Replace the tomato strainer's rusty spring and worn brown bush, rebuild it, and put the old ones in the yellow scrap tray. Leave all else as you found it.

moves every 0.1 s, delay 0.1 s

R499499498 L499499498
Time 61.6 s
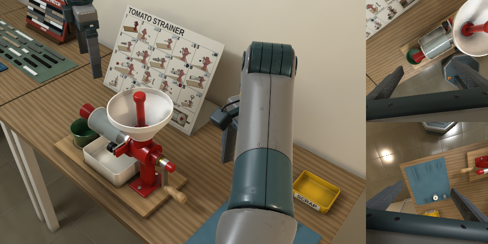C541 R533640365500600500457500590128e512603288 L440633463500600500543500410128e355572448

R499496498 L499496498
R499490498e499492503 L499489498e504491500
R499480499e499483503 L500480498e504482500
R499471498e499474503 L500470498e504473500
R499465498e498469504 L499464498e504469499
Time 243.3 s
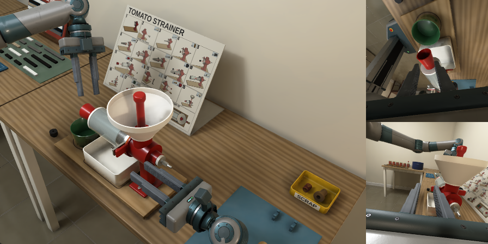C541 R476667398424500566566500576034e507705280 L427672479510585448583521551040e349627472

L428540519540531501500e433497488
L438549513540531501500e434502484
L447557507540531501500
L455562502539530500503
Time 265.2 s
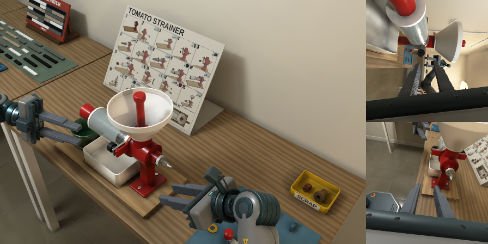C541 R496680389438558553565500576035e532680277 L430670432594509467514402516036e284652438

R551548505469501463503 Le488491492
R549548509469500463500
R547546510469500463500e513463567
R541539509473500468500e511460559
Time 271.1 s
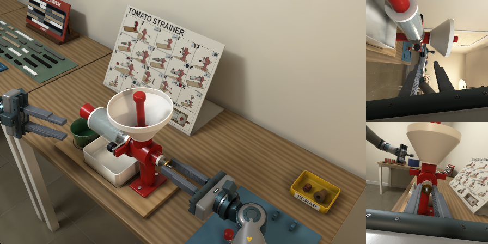C541 R492682417425500566566500575026e521694291 L423666432594508467514402516036e278646434

R490499507
hold
R497499501500500500514
R499500500500500500512
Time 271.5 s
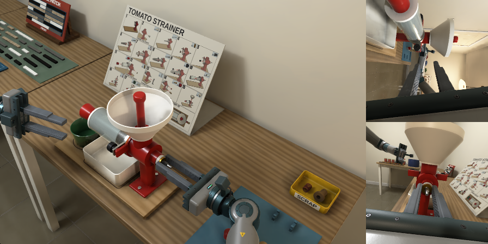C541 R489682420424500566566500576026e520694294 L423666432594508467514402516036e278646434

hold
hold
R500499498
hold
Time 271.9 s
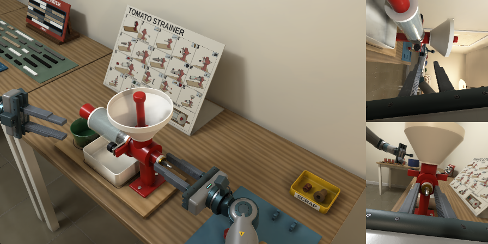C541 R489682420424500566566500576038e520694294 L423666432594508467514402516036e278646434

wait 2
R510499490
R521500481500500499500
R533502471497500496500
R538503466493500492500
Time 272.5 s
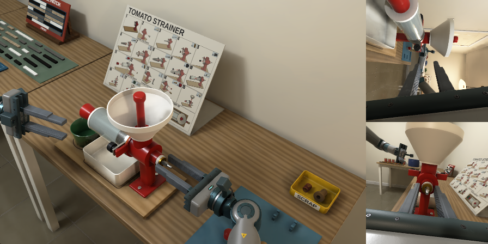C541 R491682418425500566566500575038e521694292 L423666432594508467514402516036e278646434

R540506465485500483500
R539509466477500474504
R540512467472500467500
R541515467469500463497
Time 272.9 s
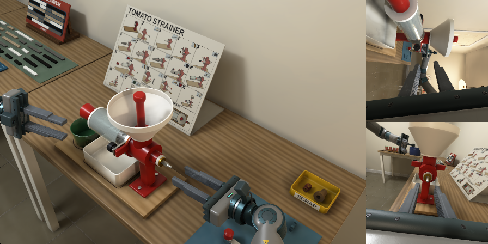C541 R503684408426520564566500575042e530683283 L423666432594508467514402516036e278646434

R542519467468500462500
R542524467467500462500
R541529468467500462500
R541533469467501462500
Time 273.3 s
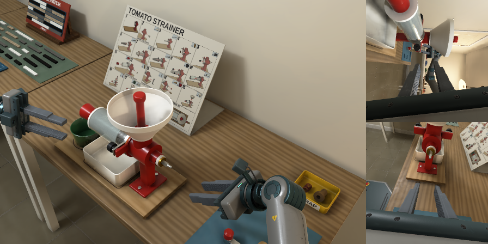C541 R515691398443566549565500576039e543663282 L423666432594508467514402516036e278646434

R540535470467501461500
R539533471468501462505
R533527475472500467500
R527520479478500474497
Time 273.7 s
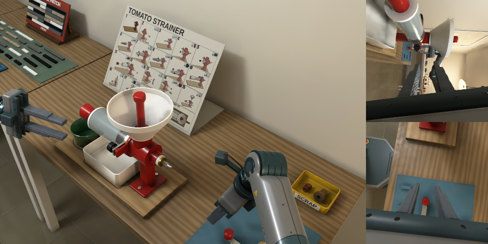C541 R527702389477595520566500575044e547652291 L423666432594508467514402516036e278646434

R517512486485500483500
hold
hold
hold
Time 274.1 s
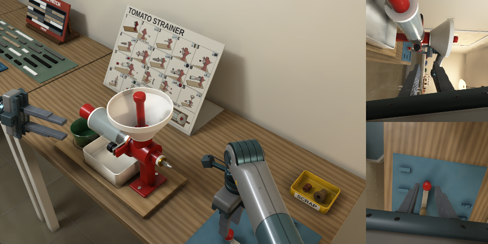C541 R534707384499600501566500575041e547650299 L423666432594508467514402516036e278646434

hold
hold
hold
R500510499
R500520500
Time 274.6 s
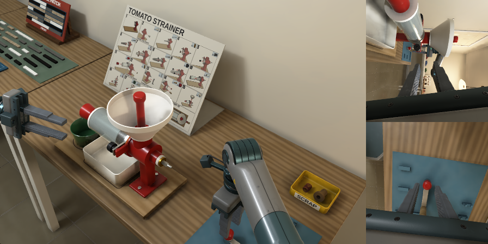C541 R535707384500600500566500575041e547650300 L423666432594508467514402516036e278646434

R499529500
R500531500
R499527499
R500521499
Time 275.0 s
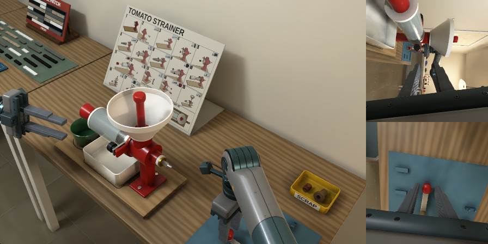C541 R534715384500600500566500575041e546653300 L423666432594508467514402516036e278646434

R500513499
hold
R500502499
hold
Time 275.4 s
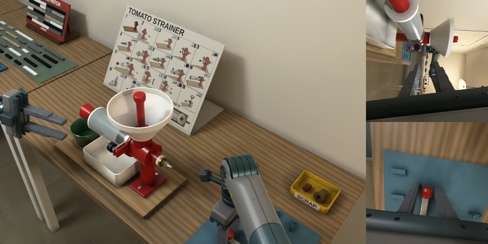C541 R535720384500600500566500575041e545656300 L423666432594508467514402516036e278646434

R500499499501500500460
hold
hold
hold
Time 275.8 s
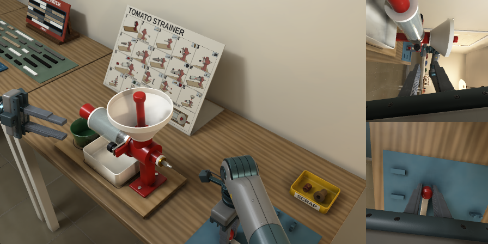C541 R534720384500600500566500575025e545656299 L423666432594508467514402516036e278646434

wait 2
R500485499
R499471500501500501500
R495456503505500505500
R488451507510500512500
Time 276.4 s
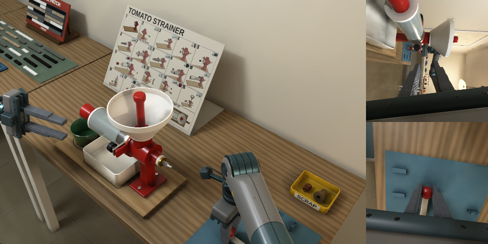C541 R535716384500600501566499575025e546654299 L423666432594508467514402516036e278646434

R480453513517499521500
R473459518524499529500
R468463522529500534500
R467463524532500537500
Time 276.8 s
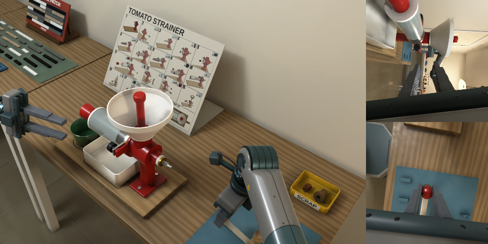C541 R528702389477596519565500576025e547651293 L423666432594508467514402516036e278646434

R466464525533500538500
R466466526534501538500
R466470526534501538500
R466474527534501538500
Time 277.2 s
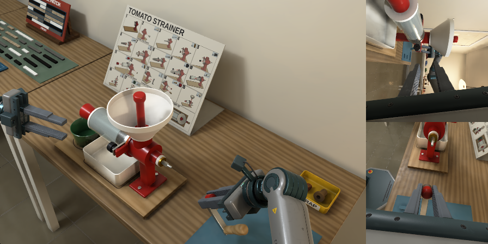C541 R517691397443567547565500576025e544660283 L423666432594508467514402516036e278646434

R466478527533501538500
R466481527532501537500
R468485526526502531500
R469489525519502523500
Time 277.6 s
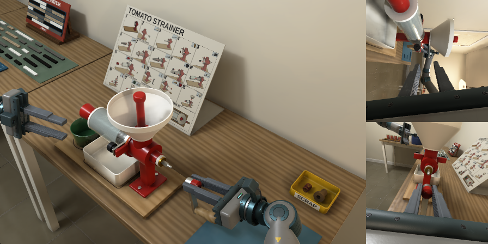C541 R506685405425521563564500576025e534678281 L423666432594508467514402516036e278646434

R473493522512501514500
R477496518
R482498514
R486499510
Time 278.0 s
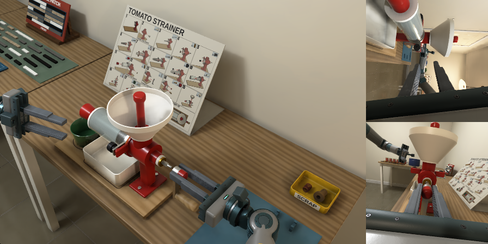C541 R498683412424500565565500576025e524690287 L423666432594508467514402516036e278646434

R491499506
hold
R498499500
hold
